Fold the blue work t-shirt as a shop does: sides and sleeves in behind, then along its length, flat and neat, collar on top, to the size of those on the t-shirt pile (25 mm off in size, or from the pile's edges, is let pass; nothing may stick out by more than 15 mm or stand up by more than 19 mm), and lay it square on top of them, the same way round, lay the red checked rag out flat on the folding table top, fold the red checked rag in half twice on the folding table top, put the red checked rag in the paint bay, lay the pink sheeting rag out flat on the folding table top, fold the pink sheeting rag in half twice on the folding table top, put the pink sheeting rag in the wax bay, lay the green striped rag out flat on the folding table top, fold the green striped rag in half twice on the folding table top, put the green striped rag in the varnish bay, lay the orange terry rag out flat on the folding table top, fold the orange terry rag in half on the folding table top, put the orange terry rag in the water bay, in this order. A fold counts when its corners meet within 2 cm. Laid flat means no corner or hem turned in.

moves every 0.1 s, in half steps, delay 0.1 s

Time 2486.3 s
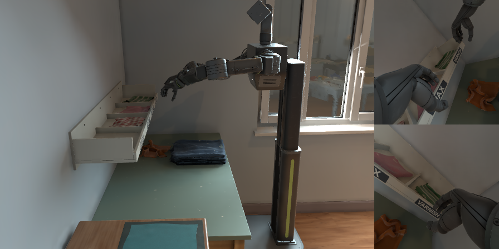C518 R474612777469595505406469513030t513518605i518560605m503561605r489561602l476563592e563592823 L473611718475595521572533439044t512489604i518433605m503432605r489432602l477430592e534558628

R543552516498506490500 L535554492493500492500e499516502
R536550512498506490500 L529552496494500493500
R528544511499504493500 L523546498496502494500
R521536507499504493500 L518534500497502496500
R515526505e509500500 L514526498
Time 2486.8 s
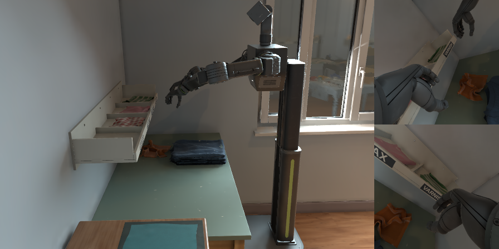C518 R481623780475597504405475517030t513518605i518560605m503561605r489561602l476563592e568594826 L479622717479596517573527437044t512489604i518433605m503432605r489432602l477430592e534562628

R511516501 L510516498498500499500
hold
hold
hold
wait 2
L504498497
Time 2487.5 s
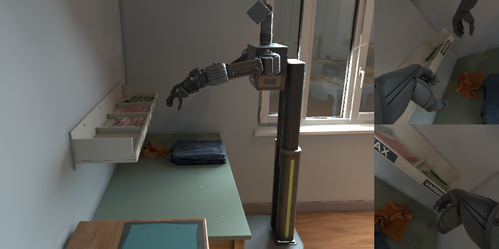C518 R481625780476597504405476517030t513518605i518560605m503561605r489561602l476563592e569594826 L479623717480597517573526437044t512489604i518433605m503432605r489432602l477430592e534563629

L502498496
hold
L501498498
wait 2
R503500499 L503500499
R503508499e496510498 L503508499e499510502
R503522499e496522498 L503522499e499522502
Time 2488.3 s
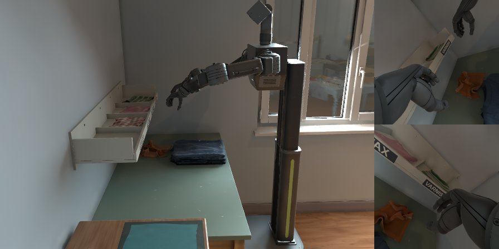C518 R482625780476597504405476517030t513518605i518560605m503561605r489561602l476563592e569594826 L479624717480597517573526437044t512489604i518433605m503432605r489432602l477430592e534563629

R503536499e496538498 L503536499e499538502
R503548499e497550496 L503550499e499550502
R503560499e500558496 L503562499e499560502
R501562498e500560496 L504562497e499562502
R503560499e497558496 L504558497e499558502
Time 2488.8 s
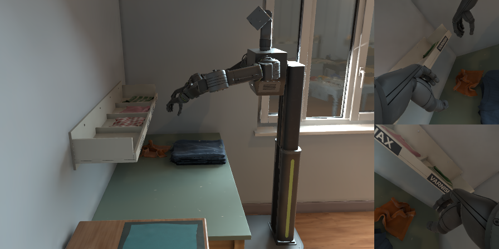C518 R481635780476597504404476517030t513518605i518560605m503561605r489561602l476563592e570603826 L479634717480597517573526437044t512489604i518433605m503432605r489432602l477430592e534573629

R503558499e497558496 L504556497e499558502
R503556499e497558496 L503556499e498558504
R503552499e497556496 L503554499e498554504
R503552499e497554496 L501552498e498554504
R503550499e496552498 L501550498e499552502
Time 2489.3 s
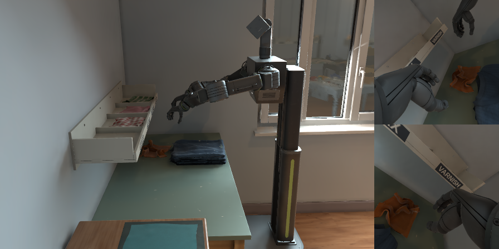C518 R481648780476597504405476517030t513518605i518560605m503561605r489561602l476563592e570615826 L479647716480597517573526437044t512489604i518433605m503432605r489432602l477430592e534585629

R503552499e496554498 L503552499e499554502
R501552498e496556498 L503552499e499554502
R501554498e497558496 L503556499e499556502
R503552499e497556496 L503554499e499554502
R504550497e496554498 L503550499e499552502
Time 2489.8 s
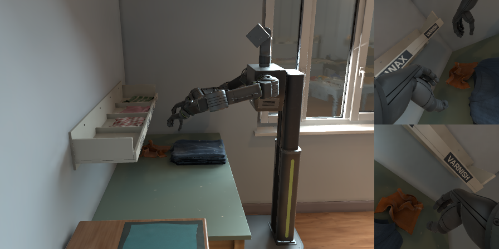C518 R481658780476597504405476517030t513518605i518560605m503561605r489561602l476563592e570626826 L479657716480597517573526437044t512489604i518433605m503432605r489432602l477430592e534596629

R504552497e496556498 L503550499e499552502
R503554499e496558498 L503554499e499556502
R503554499e496558498 L503554499e499556502
R503546499e496556498 L503546499e499550502
R503532499e495544497 L503534499e499538502
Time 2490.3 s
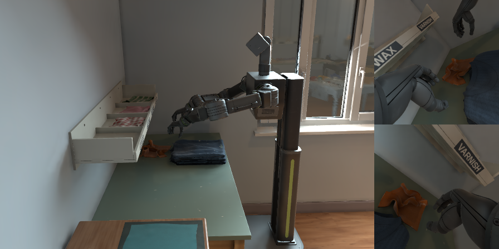C518 R482670780476597504404476517030t513518605i518560605m503561605r489561602l476563592e569638826 L479668717480597517573526437044t512489604i518433605m503432605r489432602l477430592e534607629

R503518499 Le500524500
hold
hold
hold
hold
hold
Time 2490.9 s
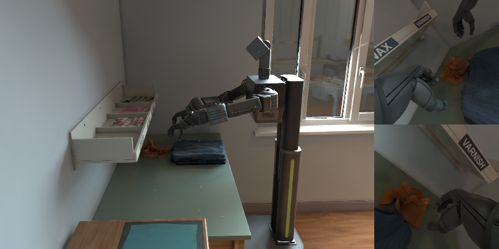C518 R482672780476597504405476517030t513518605i518560605m503561605r489561602l476563592e569641826 L479670716480597517573526437044t512489604i518433605m503432605r489432602l477430592e534610629

L503500499 B501500500
R507498499 L507500499 B502500500
R512498499 L512500499 B505500500
R516500499 L517500497 B507500500
R521500499 L521500497 B509500500
R526500497 L526500497 B510500499
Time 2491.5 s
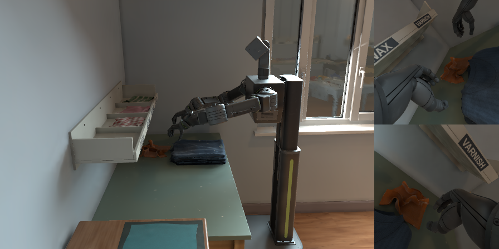C518 R481672780476597504405476517030t513518605i518560605m503561605r489561602l476563592e568641827 L479671716480597517573526437044t512489604i518433605m503432605r489432602l477430592e532611628

R530498496 L530498496 B512500499
R532498497 L535500496 B513500500
R537500497 L537500497 B514500500
R539500496 L538500498 B515500499
R541500497 L541498497 B516500499
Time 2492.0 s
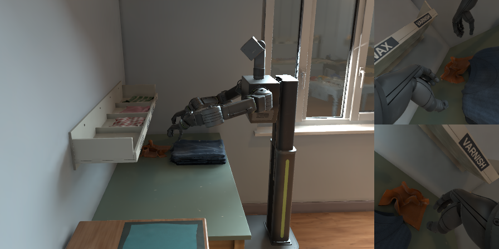C518 R481672780476597504405476518030t513518605i518560605m503561605r489561602l476563592e565640830 L478671716480597517573526437044t512489604i518433605m503432605r489432602l477430592e527613625

R541500497 L541500497 B517500500
R541498497 L543500498501500498500e507506490 B517500500
R541498497 L541500497e505500489 B516500499
R541498497 L541500497 B515500499
R539498496 L541498497 B515500499
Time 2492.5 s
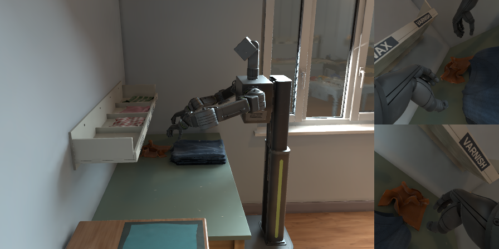C518 R480672780476597504405476518030t513518605i518560605m503561605r489561602l476563592e561638833 L478671717480597517573526437044t512489604i518433605m503432605r489432602l477430592e519614623

R537498497 L538498498 B514500500
R532500497 L535500496 B513500500
R529500498 L530500496 B511500500
R526500497 L526498497 B509500499
R523498498e506488507 L523498498 B507500500
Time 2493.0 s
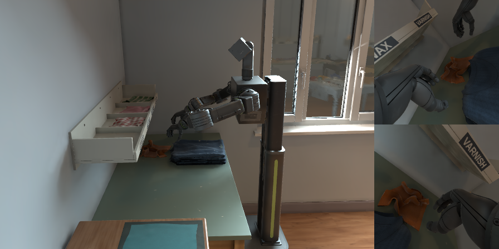C518 R480672780476597504405476518030t513518605i518560605m503561605r489561602l476563592e558637835 L478671716480597517573526437044t512489604i518433605m503432605r489432602l477430592e514616621

R519498498 L519498498 B505500500
R512498499 L512500499 B503500500
L507500499
hold
hold
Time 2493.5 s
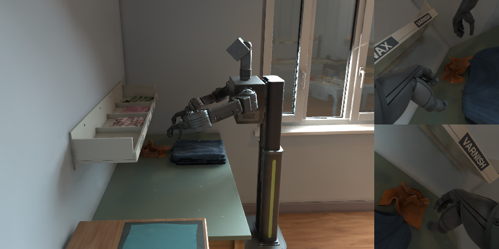C518 R481672780476597505405476518030t513518605i518560605m503561605r489561602l476563592e557635836 L479671716480597517573526437044t512489604i518433605m503432605r489432602l477430592e513616621

hold
hold
R495500496500498500500 L503500495
R488502492501496498500 L502500490500498500500
R474504486500492496500 L501500483500496500500
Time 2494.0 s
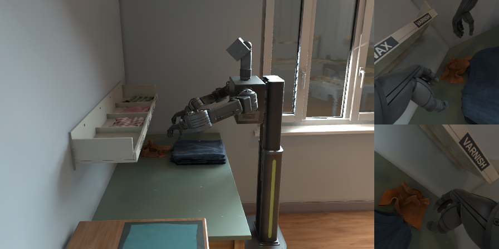C518 R480672779477597504404476517030t513518605i518560605m503561605r489561602l476563592e557636836 L479671716480597517573526437044t512489604i518433605m503432605r489432602l477430592e514616620

R463506480500488496500 L500500476500494500500
R451510473499484493500 L497502468500492500500
R443512467499482493500 L495504463498490499500
R439516465499482493500 L494504460498490499500
R437518464499484493500 L493504457498492499500
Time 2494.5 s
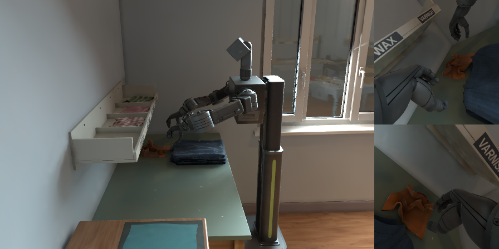C518 R469675773482598502402482506030t513518605i518560605m503561605r489561602l476563592e549640830 L478671709480597515577525441044t512489604i518433605m503432605r489432602l477430592e517617616

R435522463499488493500 L494504455498494499500
R435524465499492493500 L494504455499496497500
R435526463499494493500 L494504455499496497500
R435526463499496493500 L493504457e520484476
R438528462499498493500 L488504459498498499500e516482479
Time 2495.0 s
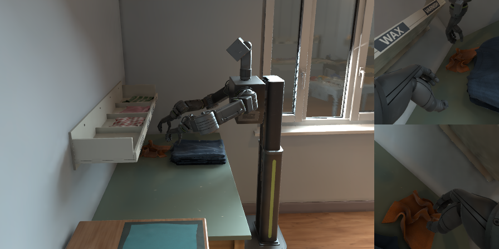C518 R455680766488599500401488500030t513518605i518560605m503561605r489561602l476563592e538645821 L476672700481597514579524444044t512489604i518433605m503432605r489432602l477430592e522615610

R439530465499500493500 L484504459496500498500e515484483
R439534465502500492500 L481506460e514486484
R438536467502500492500 L477506459497500496500e515484483
R442540468501500494500 L477508459
R447544471501502494500 L475508455499500497500
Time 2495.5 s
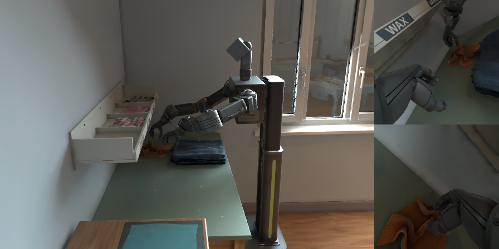C518 R444687759494600500400494500030t513518605i518560605m503561605r489561602l476563592e528648808 L472674692483598512579521443044t512489604i518433605m503432605r489432602l477430592e525612607

R452550475501502494500 L472506456
R459556479501502494500 L469506457
R466556482501500494500 L470508464
R475552486500500496500 L472506469
R485544491 L479504479
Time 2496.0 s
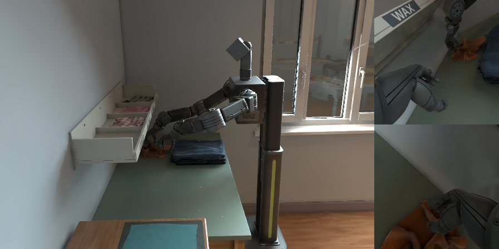C518 R435698755500600500400500501030t513518605i518560605m503561605r489561602l476563592e522649796 L466676684483598512579521443044t512489604i518433605m503432605r489432602l477430592e527610604

R494532495 L484502486
R498518499500500500500 L493500492
hold
hold
hold
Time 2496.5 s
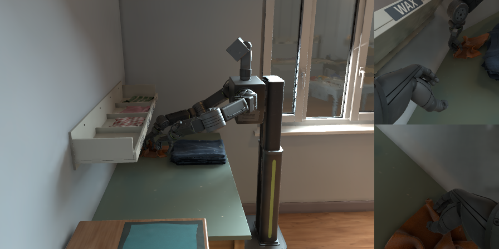C518 R434702754500600500400500501030t513518605i518560605m503561605r489561602l476563592e521650794 L464676682483598512580521443044t512489604i518433605m503432605r489432602l477430592e528610604

hold
hold
L501500503
R501500503
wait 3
R503500499t500503500i500498500m500498500r500497500l500497500
R506502496t500504499i500499500m501500500r500495500l500495500
R508508493t501512497i500495499m500498499
R510512489t500502500i500500501m500500501r500499500l501498500e498500495
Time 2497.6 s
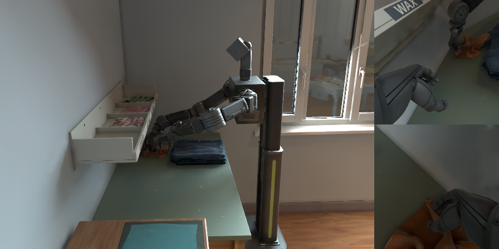C518 R434704753500600500400500501021t513525603i518557605m503559604r489556602l476558592e521650793 L464676682483598512580521443044t512489604i518433605m503432605r489432602l477430592e527610604

R511518490498500499500t501508499i500496500m500498500r500498500l501498500
R511522490t499495502i500501501m500499501r500502500l500502500
R511526492t500496501l500502500
R508528493i500501500m500499500
R506528496
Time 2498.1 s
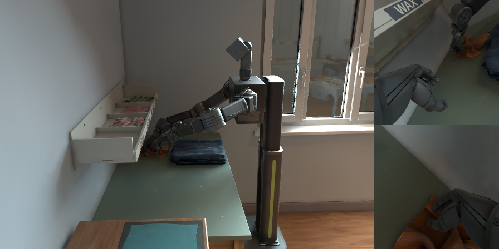C518 R436708751501600500400501501024t513522605i518558606m503558605r489558602l477560592e522652792 L464676682483598512580521443044t512489604i518433605m503432605r489432602l477430592e527610604

R504524497t500499500
R503518499
R503514499
hold
hold
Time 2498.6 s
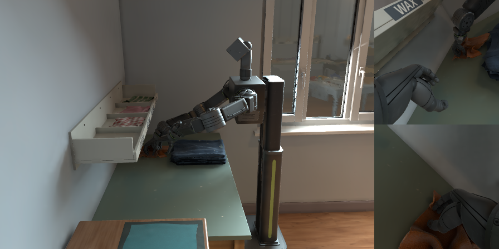C518 R436712751500600499400500501024t513521605i517557605m503557605r489558602l477560592e522653790 L464676682483598512580521443044t512489604i518433605m503432605r489432602l477430592e527610604

R504504502
hold
Ri500501500
hold
Rm500501501
Ri501501500r500500499
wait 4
R502502501i500500501r500500501
hold
hold
hold
Ri500501500
hold
R499502497
R495502496
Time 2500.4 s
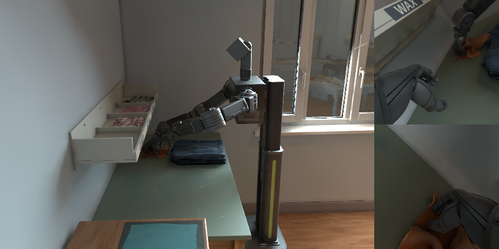C518 R436712751500600500400500501024t513521605i518557605m503557605r489558602l477560592e522653790 L464676682483598512580521443044t512489604i518433605m503432605r489432602l477430592e527610604

R493504492
R489504490r500501500
R486502487i500502500m500502501
R483502485501500498500
R483502485
